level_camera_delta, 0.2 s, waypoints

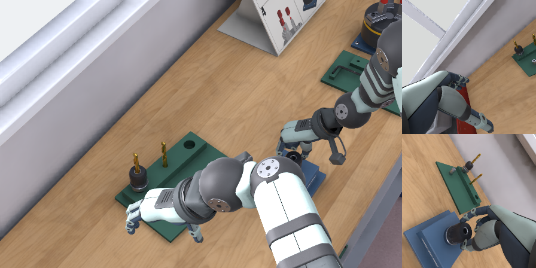R 179 1135 871, -1 100 0, -94 -1 35, 13, tips -1 21 105, 27 55 105, 6 37 58, -8 34 53. L -64 882 544, 0 100 0, 94 0 -35, 81, tips 13 10 103, 18 -89 104, 3 -89 105, -11 -90 102. Base. Camera 1229, -1 77 64, 100 1 0

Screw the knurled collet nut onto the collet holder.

R500500500500500499487t510506499i493493497m500500499r500500499 L500500500500500500500 B500500500
